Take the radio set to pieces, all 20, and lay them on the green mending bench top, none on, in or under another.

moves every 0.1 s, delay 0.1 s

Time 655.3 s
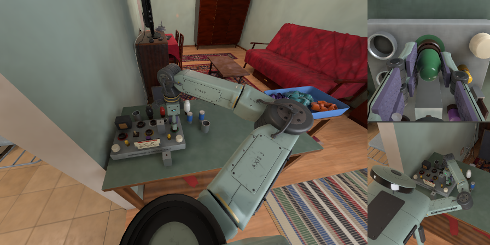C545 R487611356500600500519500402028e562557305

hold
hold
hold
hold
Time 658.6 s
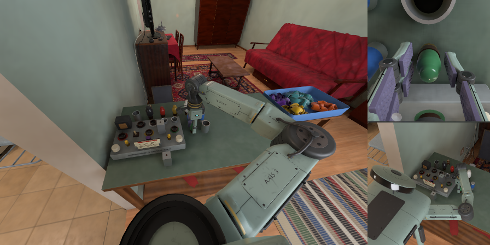C545 R512623361500600500519500402041e572566294

hold
R499488500
R499473499
R495458499
R488452497
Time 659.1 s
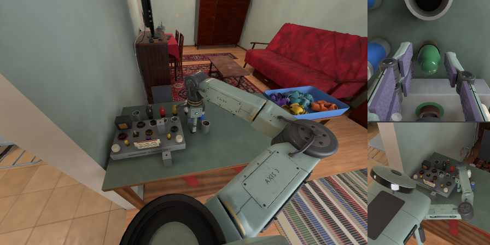C545 R511617361500600500519500402041e572564294

R473455495
R459464492500500500503
R449477490
R445488489
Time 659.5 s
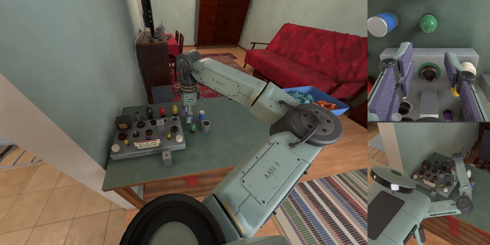C545 R501600359500600500519500402042e566554298

R443496489
R447501490
R458503492
R473503494
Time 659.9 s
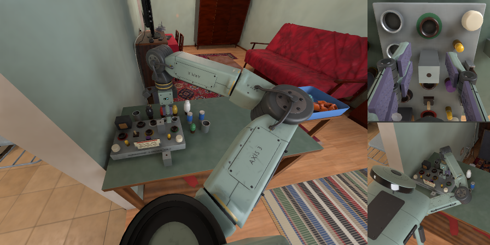C545 R478597354501600500519500402044e555549308

R487502497
R496501499
hold
hold
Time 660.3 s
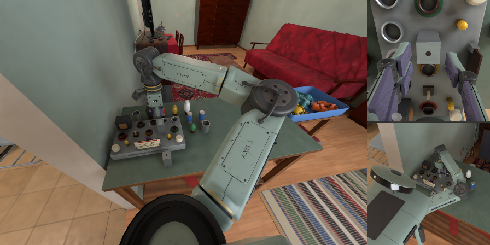C545 R471597352501600500519500402044e551548311

R500511501
R500522501
R500526500
R500521500
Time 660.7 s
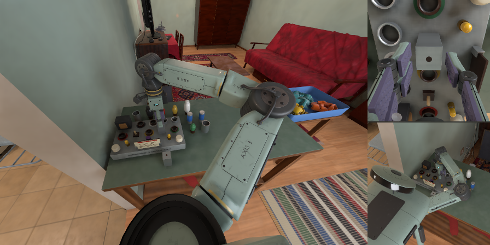C545 R471603353500600500519500402044e551550312

R500513500
R500507500
hold
hold
